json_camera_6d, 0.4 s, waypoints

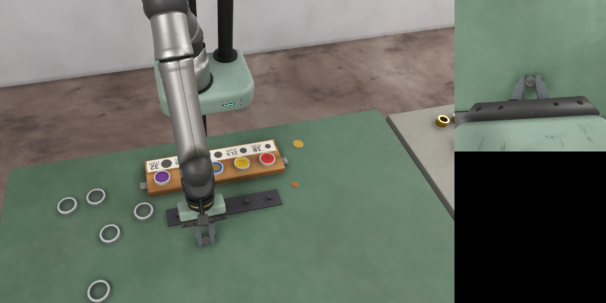R -55 225 988, 7 84 55, -97 18 -15, 20. Base. Camera 919, 0 -64 -77
{"arm": {"position": [-0.055, 0.225, 0.988], "rotation": [0.223, 0.522, -0.824, -0.973, 0.175, -0.152], "gripper": 0.020}, "base": [0.000, 0.000, 0.000]}

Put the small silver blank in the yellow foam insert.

{"arm": {"position": [-0.054, 0.205, 0.970], "rotation": [0.228, 0.525, -0.820, -0.972, 0.176, -0.157], "gripper": 0.010}, "base": [0.000, 0.000, 0.000]}
